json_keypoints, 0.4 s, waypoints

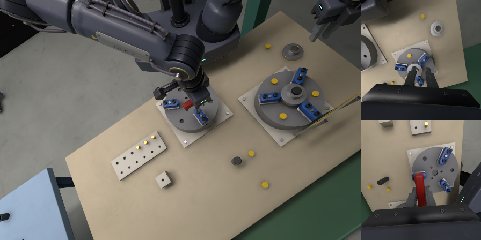R 410 9 251, -1 0 -100, -93 -37 1, 20. L 303 398 292, 0 -1 -100, 0 100 -1, 24. Base. Camera 638 22 763, -31 -14 -94, 13 97 -19
{"right": {"points": [410.7, 8.2, 371.0, 428.0, 16.0, 250.9, 391.3, 1.4, 251.1]}, "left": {"points": [302.6, 399.1, 412.2, 302.7, 420.6, 292.1, 302.6, 376.2, 292.3]}, "base": [0.0, 0.0, 0.000]}

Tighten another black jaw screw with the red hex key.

{"right": {"points": [402.0, 4.9, 357.2, 406.5, 13.9, 237.2, 396.5, -3.5, 237.2]}, "left": {"points": [302.7, 399.0, 411.9, 302.8, 420.6, 291.8, 302.6, 376.2, 292.0]}, "base": [0.0, 0.1, 0.000]}
